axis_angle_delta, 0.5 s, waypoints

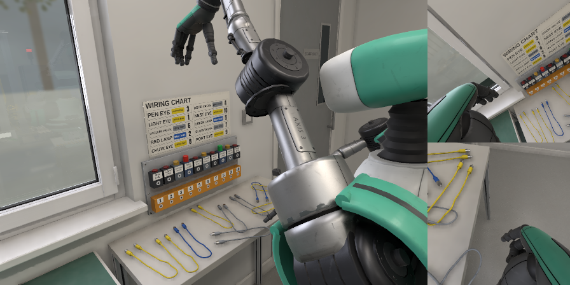R 443 -325 68, 50 24 -83, -31 -85 -43, 72, tips 15 -12 123, 15 105 124, 6 44 74, -10 40 67, -21 39 60. L 515 -19 690, 3 0 -100, -100 0 -3, 96, tips 15 12 123, 21 -106 124, 4 -106 125, -13 -107 122, -28 -104 102. Base. Camera -46 502 666, 68 -68 -27, -72 -70 -5

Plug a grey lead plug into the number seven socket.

right position: 0.9 -5.5 4.7; rotation: -0.98 -0.16 0.15 28.1; gripper: 7.2; thumb: 0.0 0.0 0.0; index: 0.0 0.0 0.1; middle: 0.0 0.0 0.0; ring: 0.0 0.0 0.0; little: 0.0 0.0 0.0
left position: 0.0 -0.1 0.0
base: 0.2 -0.1 0.1
